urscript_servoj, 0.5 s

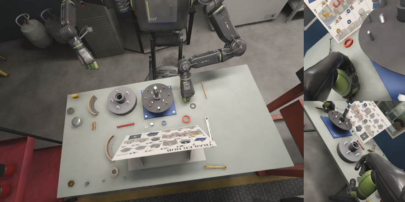R joints 84 109 -90 122 108 -51 -34, 321 -403 1014, 1 -1 -100, 77 64 0, 15, tips 17 26 106, 17 68 108, 6 44 74, -10 40 66, -21 39 60. L joints 43 39 -73 116 14 -87 87, 440 136 846, 2 -3 -100, -97 -26 -1, 2, tips 17 -33 107, 19 -58 108, 6 -43 74, -10 -40 66, -21 -39 59. Torso joints 473. Base. Camera 858 72 1761, -39 -13 -91, -8 99 -11
servoj([1.4604, 1.8948, -1.5646, 2.1299, 1.8801, -0.8921, -0.5940]) # right
rq_move(216) # right
set_thumb([0.017, 0.026, 0.106]) # right
set_index([0.017, 0.068, 0.108]) # right
set_middle([0.006, 0.044, 0.074]) # right
set_ring([-0.010, 0.040, 0.066]) # right
set_little([-0.021, 0.039, 0.060]) # right
servoj([0.7456, 0.6728, -1.2806, 2.0196, 0.2422, -1.5257, 1.5156]) # left
rq_move(249) # left
set_thumb([0.017, -0.033, 0.107]) # left
set_index([0.019, -0.058, 0.108]) # left
set_middle([0.006, -0.043, 0.074]) # left
set_ring([-0.010, -0.040, 0.066]) # left
set_little([-0.021, -0.039, 0.059]) # left
set_torso([0.473])
set_base([0.000, 0.000, 0.0000])

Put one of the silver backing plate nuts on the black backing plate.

rq_move(217) # right
set_index([0.017, 0.067, 0.108]) # right
set_middle([0.006, 0.043, 0.074]) # right
set_little([-0.022, 0.039, 0.059]) # right
servoj([0.7667, 0.6774, -1.2573, 2.0577, 0.2764, -1.5712, 1.4991]) # left
rq_move(255) # left
set_thumb([0.019, -0.040, 0.104]) # left
set_index([0.020, -0.051, 0.105]) # left
set_middle([0.006, -0.043, 0.068]) # left
set_ring([-0.010, -0.040, 0.060]) # left
set_little([-0.020, -0.041, 0.055]) # left
